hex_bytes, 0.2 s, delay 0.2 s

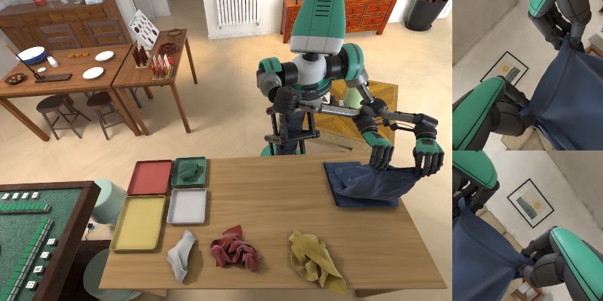R 524 758 467, -10 72 -69, 20 -66 -72, 0, tips 18 40 123, 26 57 127, 4 49 125, -12 47 121, -27 49 110. L 669 781 445, -10 72 -69, 44 65 62, 0, tips 15 -39 124, 22 -54 127, 3 -50 126, -13 -47 121, -27 -49 109. Base. Camera 1108, -7 79 61, 100 9 0

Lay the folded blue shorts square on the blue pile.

800800800800800800FFF8008008008008008008008008008008008008008008007FE7FE8047F880A800FFF800800800800800800800800800800800800800800800800800800
